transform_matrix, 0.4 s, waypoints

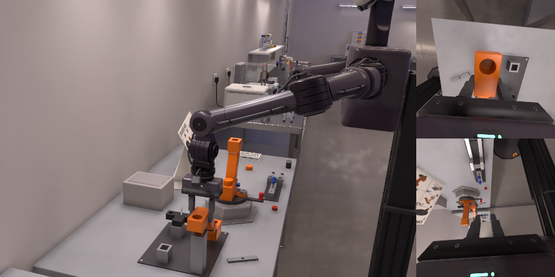R 374 -309 1097, -7 82 -57, -100 -9 0, 23. L 469 522 977, 0 0 -100, 100 9 0, 46. Base. Camera 98 1473 1525, 34 -90 -29, -93 -36 4
right matrix: 0.056 -0.996 -0.075 0.374 -0.568 -0.094 0.818 -0.309 -0.821 -0.004 -0.571 1.097; gripper: 0.023
left matrix: -0.088 0.996 -0.001 0.469 0.996 0.088 0.004 0.522 0.004 0.000 -1.000 0.977; gripper: 0.046
base: 0.000 0.000 0.000

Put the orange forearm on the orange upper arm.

right matrix: 0.063 -0.995 -0.074 0.374 -0.570 -0.097 0.816 -0.308 -0.819 -0.009 -0.573 1.096; gripper: 0.024
left matrix: -0.086 0.996 0.003 0.469 0.996 0.086 -0.001 0.522 -0.001 0.003 -1.000 0.987; gripper: 0.036
